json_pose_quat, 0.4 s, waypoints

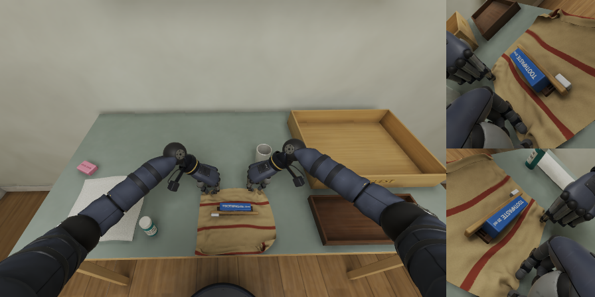R 500 -129 14, 1 -1 -100, -15 99 -1, 6, tips 16 33 123, 16 64 124, 7 43 68, -10 40 60, -21 40 54. L 487 52 13, 0 1 -100, 12 99 1, 0, tips 16 -36 122, 16 -60 123, 6 -43 68, -10 -40 60, -21 -40 54. Base. Head 0 49. Camera 126 0 674, 66 0 -75, 0 -100 0
{"right": {"position": [0.500, -0.129, 0.014], "rotation": [0.003, -0.073, 0.997, -0.005], "gripper": 0.006, "thumb": [0.016, 0.033, 0.123], "index": [0.016, 0.064, 0.124], "middle": [0.007, 0.043, 0.068], "ring": [-0.010, 0.040, 0.060], "little": [-0.021, 0.040, 0.054]}, "left": {"position": [0.487, 0.052, 0.013], "rotation": [0.001, 0.058, 0.998, 0.005], "gripper": 0.000, "thumb": [0.016, -0.036, 0.122], "index": [0.016, -0.060, 0.123], "middle": [0.006, -0.043, 0.068], "ring": [-0.010, -0.040, 0.060], "little": [-0.021, -0.040, 0.054]}, "base": [0.000, 0.000, 0.000], "head": [-0.001, 0.850]}

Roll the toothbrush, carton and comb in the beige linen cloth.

{"right": {"position": [0.500, -0.130, 0.011], "rotation": [-0.001, -0.070, 0.997, -0.008], "gripper": 0.001, "thumb": [0.016, 0.039, 0.121], "index": [0.017, 0.056, 0.123], "middle": [0.007, 0.044, 0.064], "ring": [-0.010, 0.041, 0.057], "little": [-0.021, 0.040, 0.053]}, "left": {"position": [0.488, 0.051, 0.010], "rotation": [-0.001, 0.064, 0.998, 0.009], "gripper": 0.010, "thumb": [0.015, -0.029, 0.125], "index": [0.015, -0.065, 0.126], "middle": [0.006, -0.043, 0.073], "ring": [-0.010, -0.040, 0.065], "little": [-0.021, -0.039, 0.059]}}
